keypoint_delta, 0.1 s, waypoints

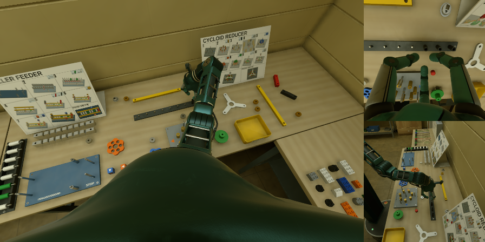R 58 679 535, 2 99 14, 98 1 -20, 27, tips 0 -22 152, 19 11 152, -19 11 153. Base. Camera 792, 0 88 48, 100 0 0

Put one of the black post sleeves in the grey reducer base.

R503501503496501502498503478t500501500i498499500m500500500 B500500500
